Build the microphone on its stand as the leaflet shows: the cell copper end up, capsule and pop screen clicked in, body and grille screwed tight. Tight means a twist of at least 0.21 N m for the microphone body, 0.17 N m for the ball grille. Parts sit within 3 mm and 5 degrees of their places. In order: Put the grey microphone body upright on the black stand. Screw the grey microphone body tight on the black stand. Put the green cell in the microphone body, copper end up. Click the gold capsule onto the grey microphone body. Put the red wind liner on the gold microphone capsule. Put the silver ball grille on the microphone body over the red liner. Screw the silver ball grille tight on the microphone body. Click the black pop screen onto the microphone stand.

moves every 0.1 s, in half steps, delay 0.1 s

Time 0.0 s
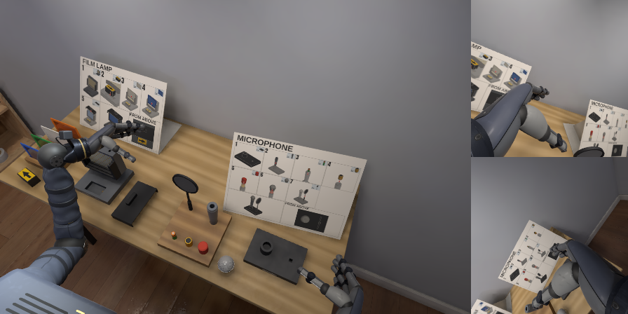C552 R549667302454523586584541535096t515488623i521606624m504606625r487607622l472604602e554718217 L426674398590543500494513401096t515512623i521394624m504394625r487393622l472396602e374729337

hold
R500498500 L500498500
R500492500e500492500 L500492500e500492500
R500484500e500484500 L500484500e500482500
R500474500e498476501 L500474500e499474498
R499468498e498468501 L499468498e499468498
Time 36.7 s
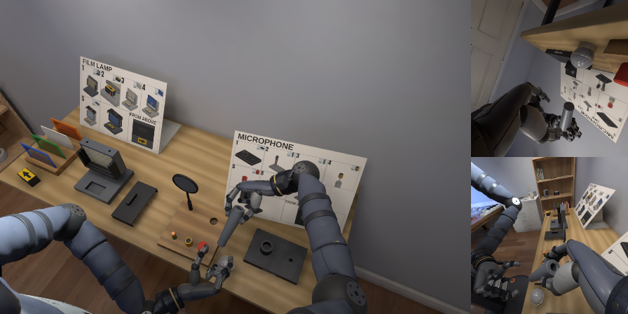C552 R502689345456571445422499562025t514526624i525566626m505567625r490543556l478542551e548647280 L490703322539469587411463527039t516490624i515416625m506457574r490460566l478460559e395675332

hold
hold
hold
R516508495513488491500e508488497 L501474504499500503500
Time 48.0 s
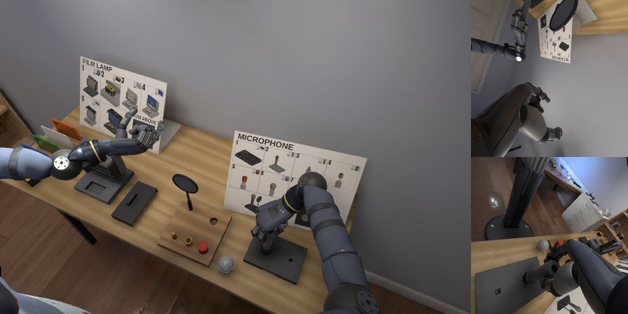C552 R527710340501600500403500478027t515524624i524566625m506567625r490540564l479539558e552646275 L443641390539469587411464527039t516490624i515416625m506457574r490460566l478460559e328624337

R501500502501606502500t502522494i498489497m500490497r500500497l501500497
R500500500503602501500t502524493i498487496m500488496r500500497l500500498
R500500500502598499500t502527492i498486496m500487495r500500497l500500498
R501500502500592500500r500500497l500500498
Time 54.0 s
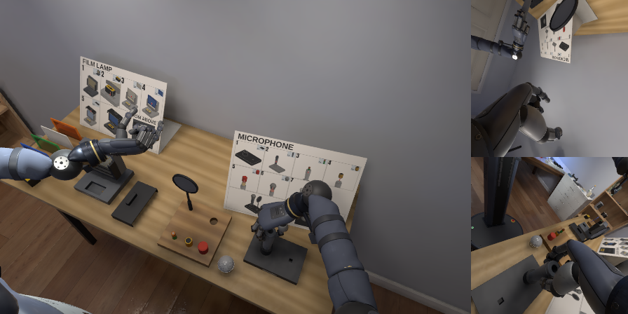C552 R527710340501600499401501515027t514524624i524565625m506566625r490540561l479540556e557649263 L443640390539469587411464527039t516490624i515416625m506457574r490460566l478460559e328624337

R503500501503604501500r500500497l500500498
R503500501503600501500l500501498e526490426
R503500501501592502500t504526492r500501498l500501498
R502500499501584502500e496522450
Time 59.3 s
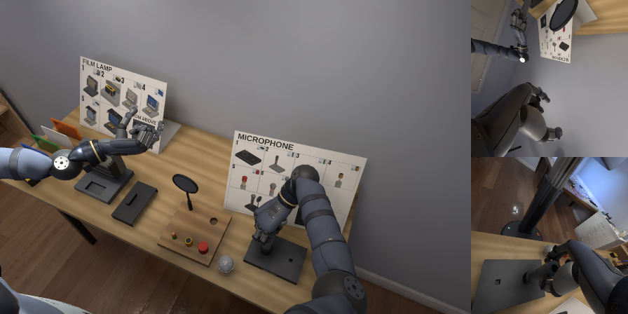C552 R527710340500600500417500444032t515521624i524567625m506569625r490540566l478539560e548646281 L443640390539469587411464527039t516490624i515416625m506457574r490460566l478460559e328624337

R500500500500524500500t500512498i500497499m500493498r500501498l501500499
R500500500502552499500t501518496i499494498m500491497r500500497l501500497
R500500500502582499500t501513498i499494499m500493498r500500497
R500500500501602502500t502515497i499494499m499492498r500500497l501500497
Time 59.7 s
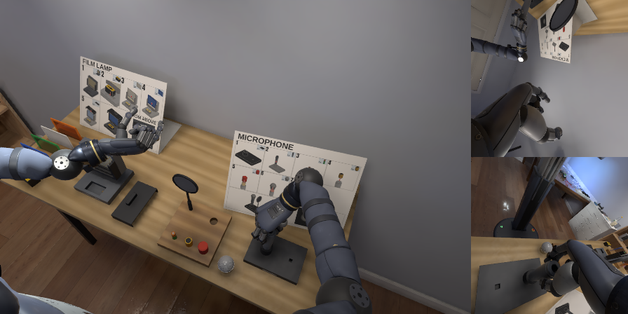C552 R527710340501600500405501470028t515524624i524567625m507567625r490540564l479539558e553648272 L443641390539469587411464527039t516490624i515416625m506457574r490460566l478460559e328624337

R500500500501608502500t502517496i499492498m499491497r500500497e542508403
R500500500502606499500t502520494i499491497m499489495r500500497l500500498
R501500502502600499500t503522493i499489497m500488495r500500497l500500498
R503500501503596501500t503526491i498488496m500486494l500500498
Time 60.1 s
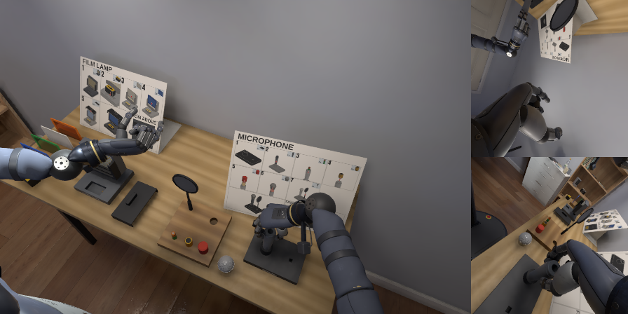C552 R527710340501600499412501547027t515524624i524567625m506567625r490540560l479539555e560649253 L443640389539469587411464527039t516490624i515416625m506457574r490460566l478460559e328624337

R502500499503590501500t503524492i498489497m500487495r500501497l500501498e509502441
R500500500503584501500t502525492i498488497m499486495l500501498e491530449
R498498501500586500500i498487496l500501498e466566455
R500498500500594500500r500501499e444588465
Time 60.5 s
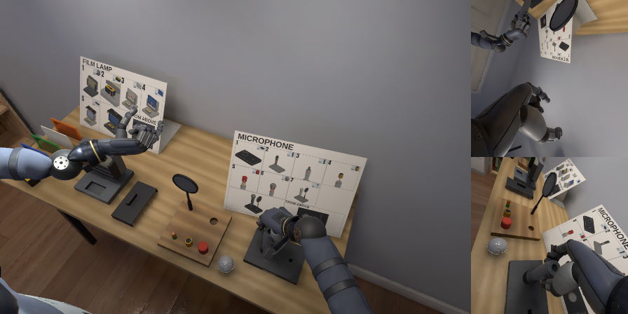C552 R527710340500600500459500591027t516525624i524567625m506567625r490541557l478540552e558656242 L443641390539469587411464527039t516490624i515416625m506457574r490460566l478460559e328624337

R503500501502600499500l500501499
R503500501501606497500r499502499
R503498501499608498500
R503498501500608500500
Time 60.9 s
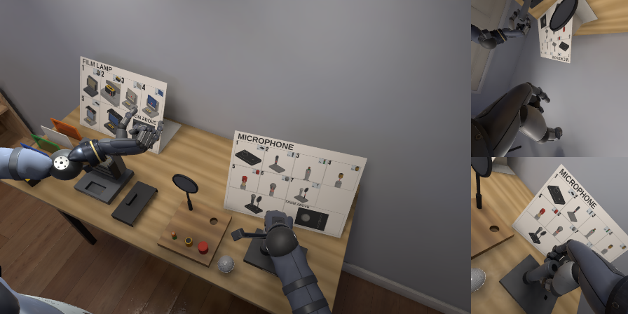C552 R527710340500600500523500597027t515525624i523567625m506567625r490542556l478541551e548668240 L443640390539469587411464527039t516490624i515416625m506457574r490460566l478460559e328624337

R502498499499608498500
R502498499499608498500
R502498499499584498500t501522493i499489497m500488495
R501498497499540498500t501520495i499491498m500489496
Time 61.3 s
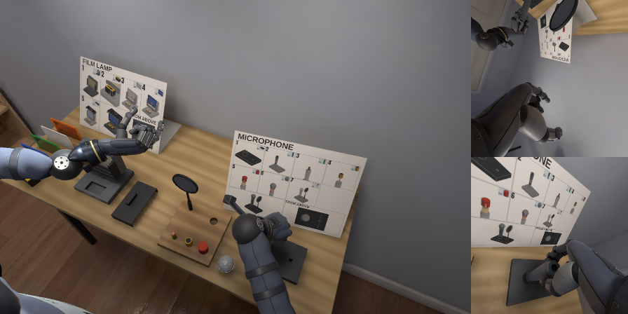C552 R527710340499600500587501550027t516524624i523566625m506567625r490542556l478542551e530681252 L443641390539469587411464527039t516490624i515416625m506457574r490460566l478460559e328624337

R501498497499510498500t501518495i499492498m500490496
hold
Rt501520495
Rt500510498i499496499m500495498
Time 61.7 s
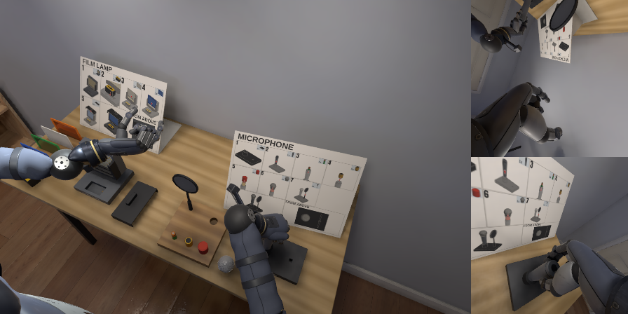C552 R527710340500600500594500533028t516524624i524566625m507567625r490542556l478542551e525682256 L443640390539469587411464527039t516490624i515416625m506457574r490460566l478460559e328624337

R501498497500496500500t499500500i500499500m499500500
R501498497500488500500t500499500i500501500m500501500
R501500497500476500500t500498500i500503500m500503500
R501500497500452500500t500497500i500504500m500504500
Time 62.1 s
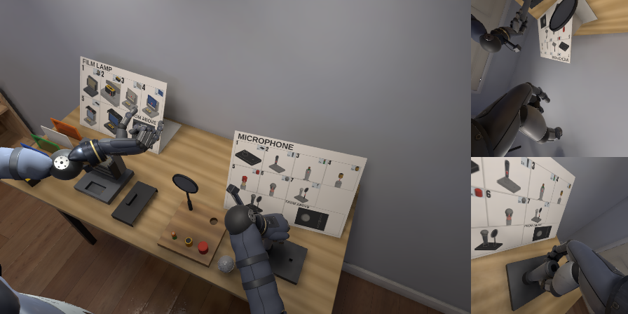C552 R528710340500600500593500536031t516522624i524568625m506568626r490542556l478542551e526682255 L443641390539469587411464527039t516490624i515416625m506457574r490460566l478460559e328624337

R500500500500420500500t499493500i500508500m500508500r500499502l500499501e569470445
R498500501500400500500t499495500r501497503l500499503
R500500500498392501500t499498500r500499506
R499500498499392503500r500499504l501499506
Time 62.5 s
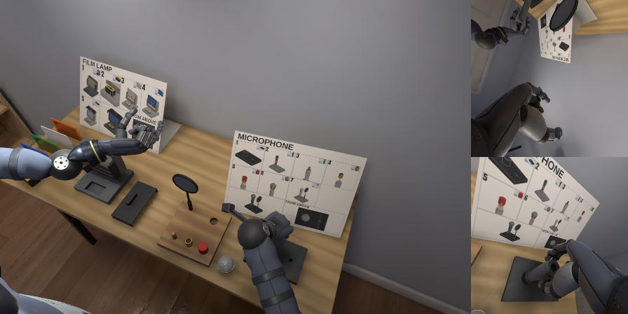C552 R528710340501600499553500585045t515516624i524576625m506576625r490540559l478541553e543673242 L443640390539469587411464527039t516490624i515416625m506457574r490460566l478460559e328624337

R498498501501394502500
R498498501501398502500r500500502l500500503e566426495
R498498501501404504500r500500502l500500502e564416518
R500498500501408504500r500500502e555414536
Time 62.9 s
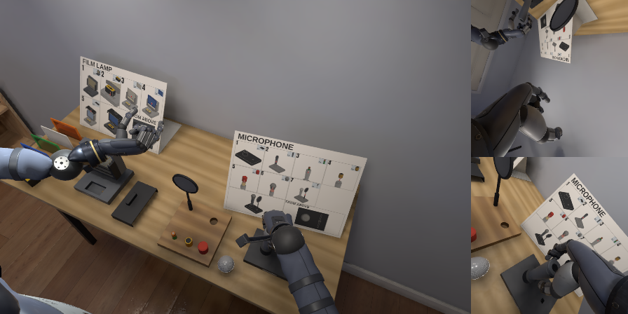C552 R527711340502600499487501599045t515517624i524576625m506577625r490540562l478540558e554662240 L443640389539469587411464527039t516490624i515416625m506457574r490460566l478460559e328624337

R504500499501412502500r500500502e533438543
R506498501501414502500r500500502l501499501
R498498501499410503500
R498498501499400503500
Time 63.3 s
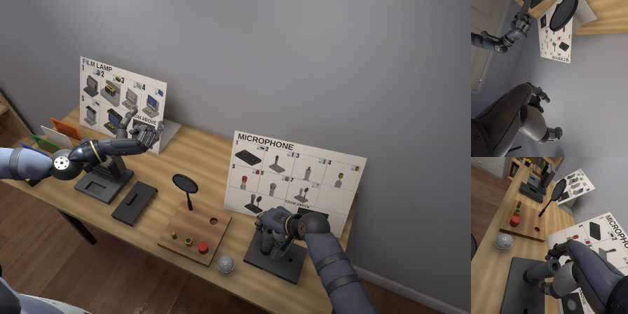C552 R528711340501600500422501563045t515517624i524576625m506577625r490540565l479539560e560650252 L443640390539469587411464527039t516490624i515416625m506457574r490460566l478460559e328624337

R498498501498394501500
R498498501498392501500
R498500501500392500500
R499500498499392498500e455478596
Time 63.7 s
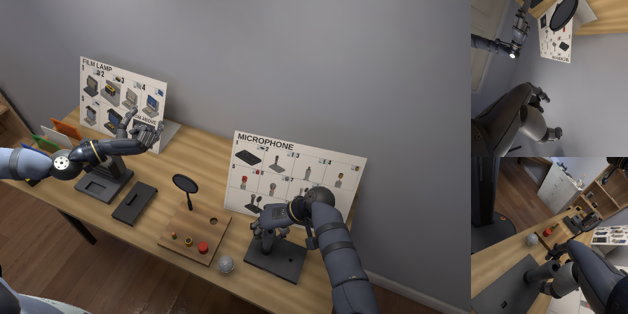C552 R527710340500600500400500499045t515517624i524576625m506577625r490540566l479539560e555650267 L443640390539469587411464527039t516490624i515416625m506457574r490460566l478460559e328624337

R499498498497416499500
R500496500497458499500
hold
hold
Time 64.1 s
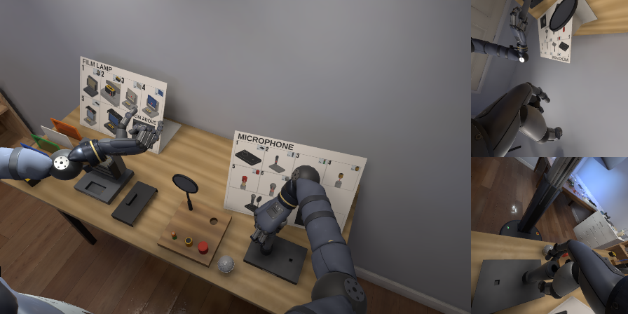C552 R527710340500600500417500444045t515517624i524576625m506577625r490540566l479539560e548646281 L443641390539469587411464527039t516490624i515416625m506457574r490460566l478460559e328624337

hold
hold
Rt500505500i499496500m500495500
Ri499495500
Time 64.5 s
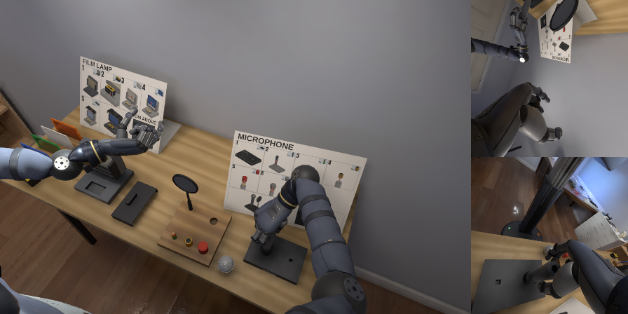C552 R527710339500600500417500444045t515517624i524576625m506577625r490540566l479539560e548646281 L443640390539469587411464527039t516490624i515416625m506457574r490460566l478460559e328624337

Rt500505500i500495500m500495500
Rt500505500i500495500m500495500
Ri500495500m500495500
R500500500t500499500i500495500m500495500
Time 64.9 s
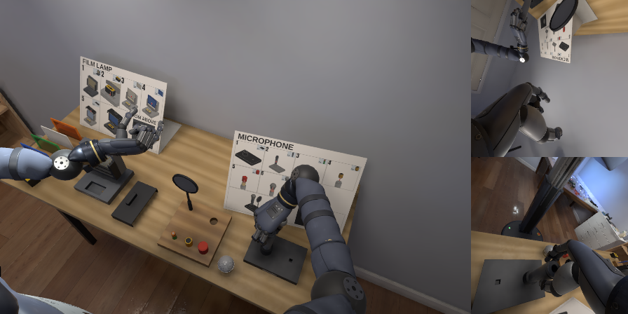C552 R527710339500600500417500444033t515522625i524570625m506570625r490540566l479539560e548646281 L443640390539469587411464527039t516490624i515416625m506457574r490460566l478460559e328624337

Ri500495500m500499500
Rt500502500i500499500m500499500
Rt501513498i499496499m500494498r500500499l500500498
Rt502522494i499492497m499490496r500500497
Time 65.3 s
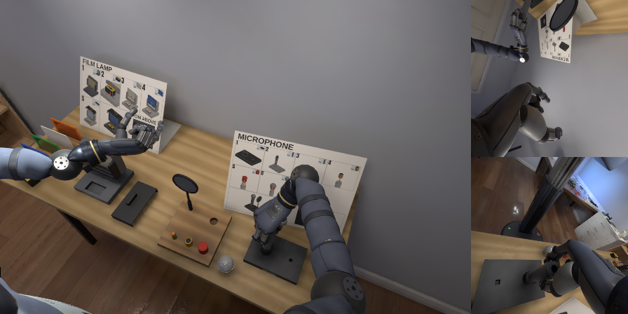C552 R527710339500600500417500444030t515522625i524566626m506568626r490540566l479539560e548646281 L443640390539469587411464527039t516490624i515416625m506457574r490460566l478460559e328624337

R500500500500502500500t502519495l501500497
R500500500500518500500t502520494i499490497m500490496r500500497
R500500500502538499500m500490496r500500497l501501497
R500500500502568499500r500500497
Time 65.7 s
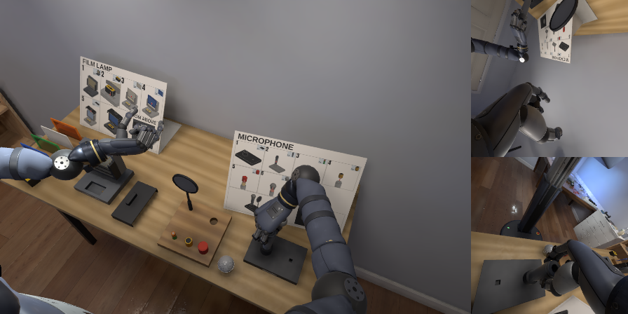C552 R527710340500600500412500452027t515524624i524566625m506567625r490540562l479539557e549647278 L443641390539469587411464527039t516490624i515416625m506457574r490460566l478460559e328624337

R500500500500594500500r500500497l500500498e541514421
R500500500501604502500r500501497l500500498
R502500499503606501500t502522494i498489497m500489496l500500498
R503500501502604499500t502525492i498488496m500487495r500501498l500501498
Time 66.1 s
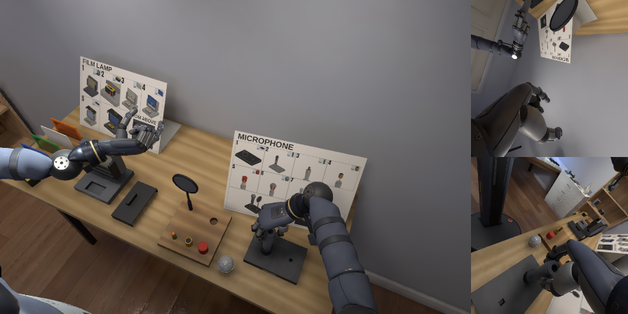C552 R527710340500600499400501509027t515524624i524566625m506567625r490540559l479539554e556649265 L443640390539469587411464527039t516490624i515416625m506457574r490460566l478460559e328624337

R503500501502600499500t503527491i497486496m499486495e525492421
R503500501503594501500r499501499l500501499
R500500500503588501500l500501499e502516444
R500500500502588499500r500501499e474554450
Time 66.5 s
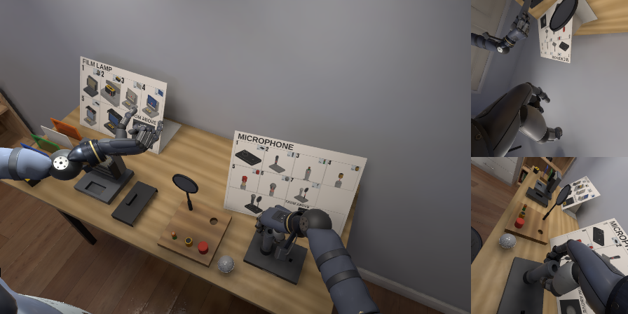C552 R527710340500600499433501575026t515525624i524566625m505567625r490541557l479541552e561649248 L443640390539469587411464527039t516490624i515416625m506457574r490460566l478460559e328624337

R501500502500592500500e447586458
R503500501500598500500e436588475
R503500501502604499500r500501499
R503500501501606497500
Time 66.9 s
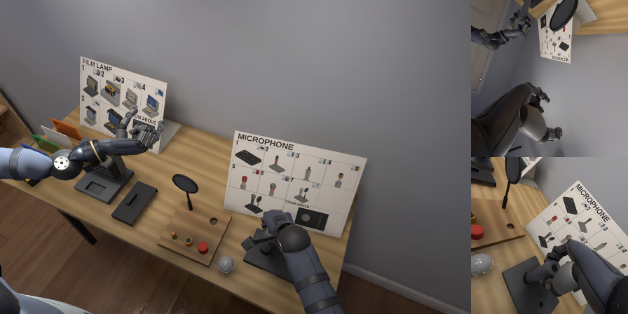C552 R527710340499600500506500600026t515525624i523566625m505567625r490542556l478541551e549668239 L443640390539469587411464527039t516490624i515416625m506457574r490460566l478460559e328624337

R503500501499608498500
R503500501499610498500
R503500498499608498500
R502500499499598498500e423528569
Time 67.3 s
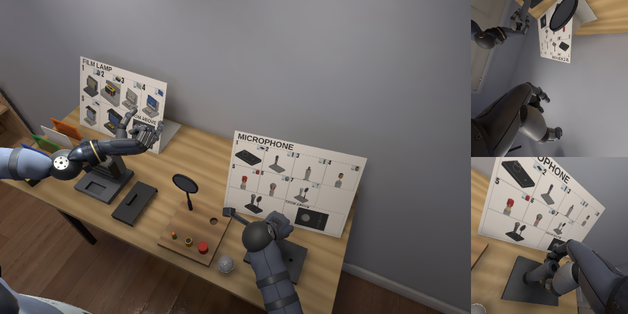C552 R527711340500600501576500564026t516525624i524566625m505566625r490543556l478541551e530681250 L443640390539469587411464527039t516490624i515416625m506457574r490460566l478460559e328624337

R502498499499558498500t499519495i499490497m501491497l500501499
R501498497499518498500
hold
Rt500521494i498489497m500490496
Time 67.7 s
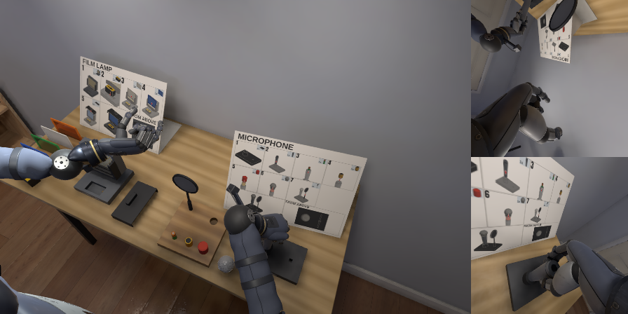C552 R528710340500600500594500533027t515524624i524566625m506566626r490543555l478542550e524682255 L443641390539469587411464527039t516490624i515416625m506457574r490460566l478460559e328624337

R501500497500500500500t500524493i498488496m500489495
hold
hold
hold
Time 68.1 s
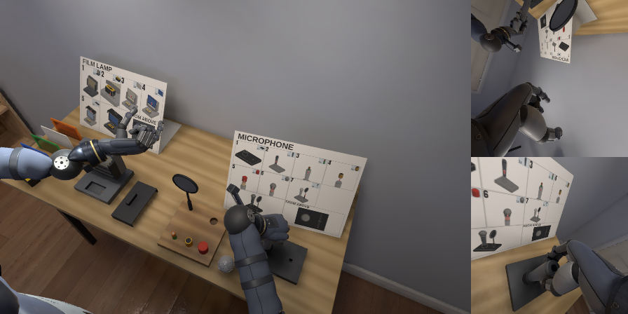C552 R528711340500600501595500533026t515524624i525565625m507566625r490543555l478542550e524682255 L443641390539469587411464527039t516490624i515416625m506457574r490460566l478460559e328624337

R500498500500496500500t500519495i498491497m499491497
R500498500498492501500t500507499i499496499m500497499
R501498497500482500500t500499500i500501500m500501500
R501500497500468500500t500498500i500502500m501502500
R500500500500436500500t499498500i500503500m500503500
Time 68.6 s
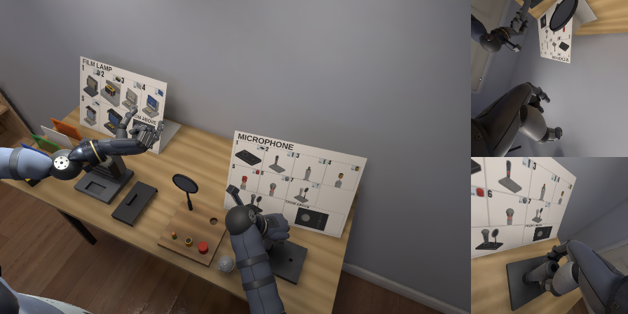C552 R528710340500600500591500541030t516522625i525567625m506567625r490543555l478542550e527682252 L443641390539469587411464527039t516490624i515416625m506457574r490460566l478460559e328624337

R498500501500406500500t499497500i500504500m500504500
R499500498500394500500t499493500i500508500m500508500r500499502l500499501e589448439
R499500498498390501500t500495500i499507500r500498506l501498505
R497500499499390503500t500498500r500499505l501498507
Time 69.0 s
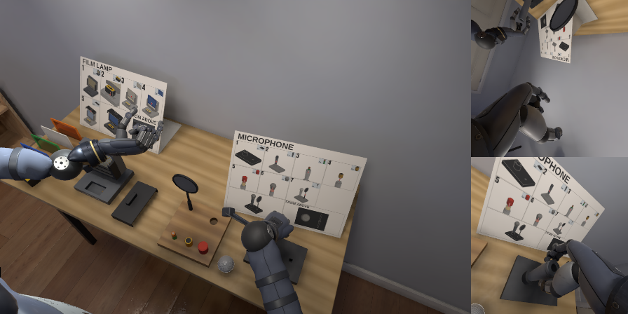C552 R528711340501600499553500585039t515519625i525572625m507573625r490542556l478542551e540675243 L443640390539469587411464527039t516490624i515416625m506457574r490460566l478460559e328624337

R497500499501392502500r500499507
R498498501501402502500l500500503
R501498502502410503500r500499503l500500502e545440521
R500498500499410503500r500500502e540436539
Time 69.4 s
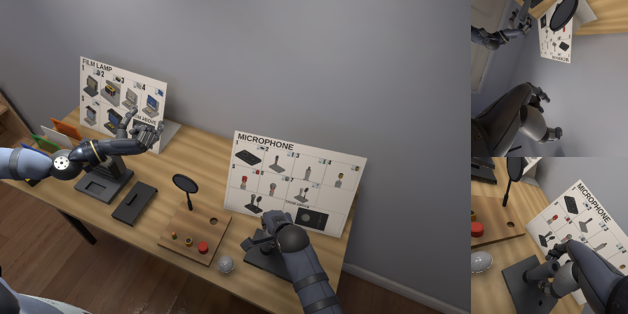C552 R527711340501600499469501595045t515516625i524576625m507577626r490540564l478540558e557658242 L443640390539469587411464527039t516490624i515416625m506457574r490460566l478460559e328624337

R502498499499408503500e527446552
R501498502499406503500l500499501
R498500501499400503500
R497500499499394503500
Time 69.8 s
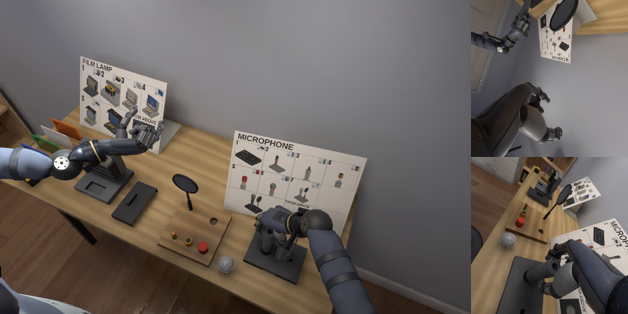C552 R528711340501600499421501561045t515516625i524576625m507577626r490540566l478540559e560651251 L443640390539469587411464527039t516490624i515416625m506457574r490460566l478460559e328624337

R498498501498390501500
R498498501500390500500e464480602
R497498499498392501500
R499498498497404499500e462472585
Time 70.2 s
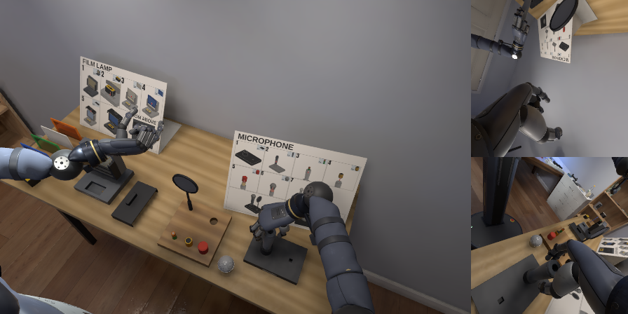C552 R527711340500600501401500485045t515516625i524576625m507577626r490540566l478539560e553650270 L443640390539469587411464527039t516490624i515416625m506457574r490460566l478460559e328624337

R500498500499444498500
hold
hold
hold
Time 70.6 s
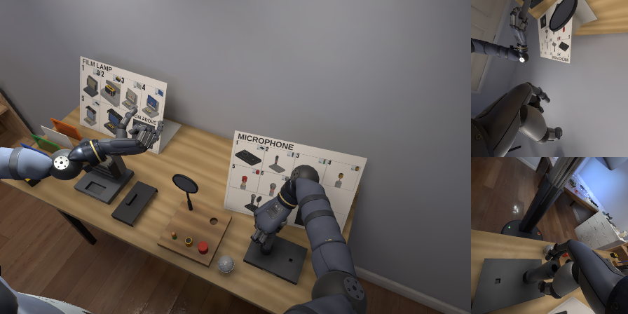C552 R527710340500600500417500444045t515516625i524576625m507577626r490540566l478539560e548646281 L443641390539469587411464527039t516490624i515416625m506457574r490460566l478460559e328624337

hold
R498500501t500502500i500499500m500498500
Rt500506500i500495500m500494500
hold
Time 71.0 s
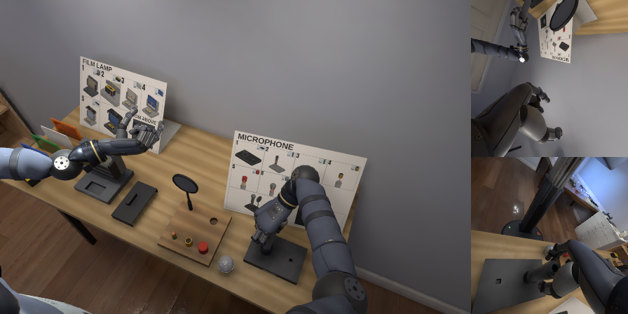C552 R527710340500600500417500444044t515517625i524576625m507576626r490540566l478539560e548646281 L443640390539469587411464527039t516490624i515416625m506457574r490460566l478460559e328624337

Rt500505500i500495500m500494500
Rt500505500i500495500m500494500
Rt500505500i500495500m500494500
Rt500500499i500495500m500499500
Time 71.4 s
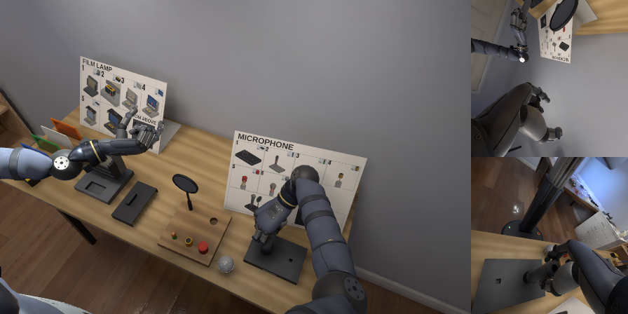C552 R527710340500600500417500444031t515523625i524569625m507569626r490540566l478539560e548646281 L443640390539469587411464527039t516490624i515416625m506457574r490460566l478460559e328624337

R500500500500512500500i500495500
R500500500500530500500t501510498i499497499m499494498
R500500500500558500500t502520496i499494498m499490497r500500497l501501498
R498500501500584500500t502523494i498492497m499488495
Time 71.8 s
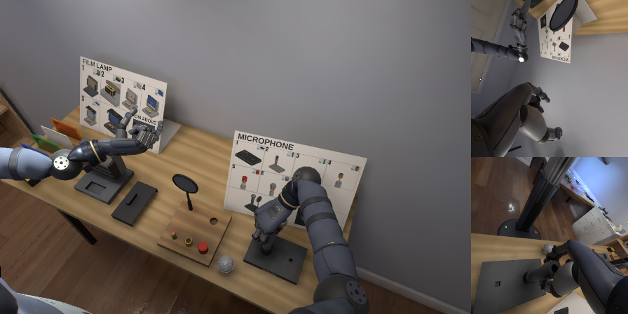C552 R527710339501600500412500453029t515523624i524566626m507568626r490540566l478539560e549647279 L443641390539469587411464527039t516490624i515416625m506457574r490460566l478460559e328624337

R498500501501598502500r500500497l501501497
R500500500503602501500t501522493i499491497m500487495r500500497e540508407
R501500502503604501500t501522494m500488496l500500498
R501500502501604502500t502524493i499489497m500486495r500500497l500500498
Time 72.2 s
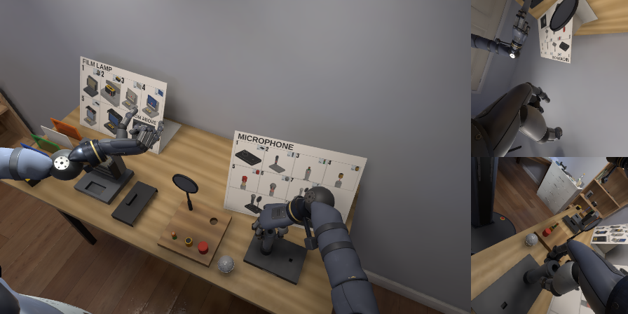C552 R527711340501600500405501530027t515525624i524566625m507568626r491540562l479540556e559650257 L443640389539469587411464527039t516490624i515416625m506457574r490460566l478460559e328624337

R501500502501598502500t502526492i498489497m499485494l500500498
R501500502501590502500t502528491i498488497m499484494r499500497l500501498e509504444
R498500501500586500500l500501498e486536449
R498500501502590499500i498487496r500501498l500501498e456574455
